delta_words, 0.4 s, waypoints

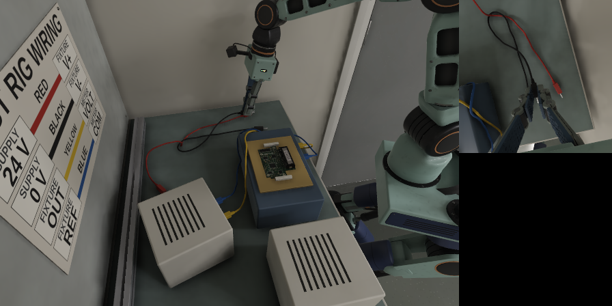R 38 524 716, -21 98 -3, -16 0 99, 11. Base. Camera 1447, -3 71 70, 100 4 0

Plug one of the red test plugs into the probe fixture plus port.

R left 79 up 39 near 69 cw 27 close 11 B500500500
